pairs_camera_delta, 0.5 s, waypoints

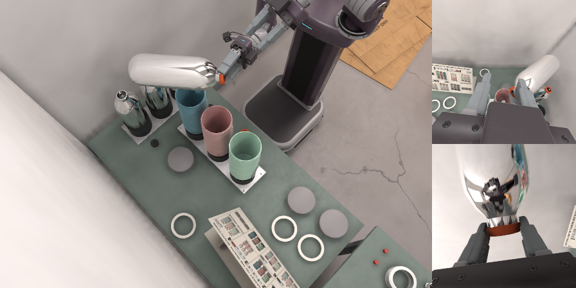R 25 -212 1097, -59 78 -21, 14 36 92, 50. L 102 -262 879, -66 62 42, -54 -78 31, 42. Base. Camera 1574, -4 -35 -94

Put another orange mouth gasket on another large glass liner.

R: position x=+2 y=+8 z=+9 rotation rx=+1.1 ry=-6.9 rz=+1.2 grip=-10 | L: position x=-2 y=-6 z=-4 rotation rx=-0.4 ry=-0.4 rz=+0.9 grip=+3
